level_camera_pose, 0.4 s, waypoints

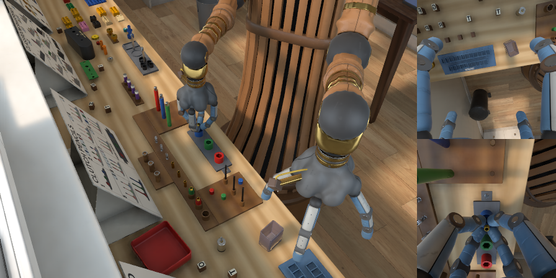R -54 964 1005, 0 100 0, 96 0 -27, 11, tips 0 -15 179, 16 0 179, 1 16 179, -15 -1 178. L 213 739 493, 0 100 0, -89 0 45, 195, tips 0 110 179, 110 0 179, 0 -110 179, -110 0 179. Camera 1020, -1 72 70, 100 2 0
R486741501500600500596500473011t500500500i500500500m500500500r500500500 L553685373500600500411500545195t500500500i500500500m500500500r500500500

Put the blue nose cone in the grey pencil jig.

R486742501500600500596500473000t500513493i483497490m498482489r516502490
